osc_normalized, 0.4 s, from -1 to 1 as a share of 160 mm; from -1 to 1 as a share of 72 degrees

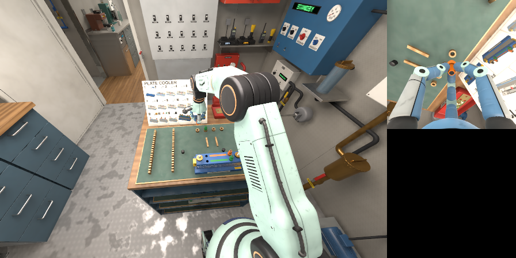R 605 132 121, 1 0 -100, 100 1 1, 9, tips 0 -12 146, 12 6 146, -11 6 146. Base. Head -5 49. Camera 46 204 680, 66 -5 -75, -8 -100 0

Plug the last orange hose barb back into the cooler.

[-0.391, -0.034, 0.148, 0.002, 0.001, -0.067, 1.00, 0.000, 0.008, -0.001, 0.000, 0.000, 0.000, 0.006, -0.003, -0.006, 0.000, 0.000, 0.000, 0.000, 0.000]
